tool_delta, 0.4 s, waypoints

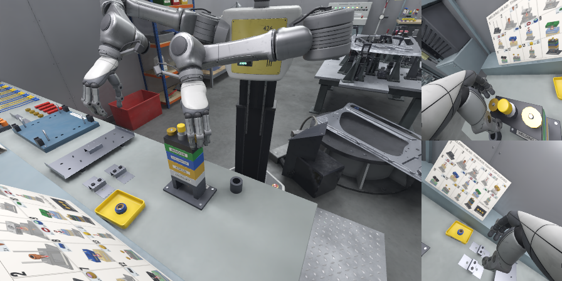R -325 275 588, 0 100 0, -54 0 -84, 46, tips 13 19 134, 25 82 135, 6 82 135, -11 82 131. L -60 321 481, 0 100 0, -22 0 98, 58, tips 13 -14 134, 25 -88 135, 7 -88 135, -11 -88 131. Base. Camera 570, -2 57 82, 100 4 0

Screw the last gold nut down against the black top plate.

R499500501500500500499t500500500i500500500m500500500r500500500 L501501500500500500479t502488500i500512500m500512500r500512500 B500500500
